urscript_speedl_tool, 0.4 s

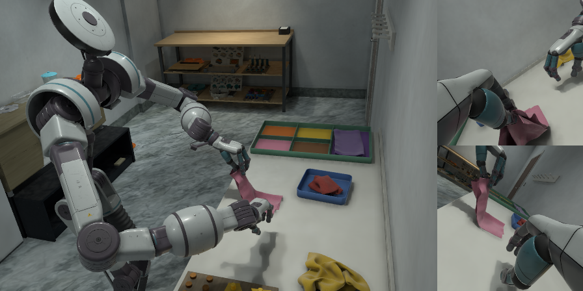R 90 956 1203, 17 95 28, 49 -32 81, 41, tips 22 28 153, 30 89 154, 6 89 154. L 33 866 1457, 34 93 -14, -86 37 34, 0, tips 23 -50 154, 31 -66 156, 6 -61 155. Base. Camera 1024, -3 45 89, 100 7 0

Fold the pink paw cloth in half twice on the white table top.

speedl(in_tool([-0.015, 0.005, -0.003, -0.08, 0.00, 0.02]), a=5) # right
rq_move(167) # right
set_thumb([0.000, 0.000, 0.000]) # right
set_index([0.000, 0.000, 0.000]) # right
set_middle([0.000, 0.000, 0.000]) # right
speedl(in_tool([-0.003, -0.086, -0.038, -0.11, -0.02, 0.00]), a=5) # left
rq_move(255) # left
set_thumb([0.000, 0.000, 0.000]) # left
set_index([0.000, 0.000, 0.000]) # left
set_middle([0.000, 0.000, 0.000]) # left
set_base([0.000, 0.000, 0.000])
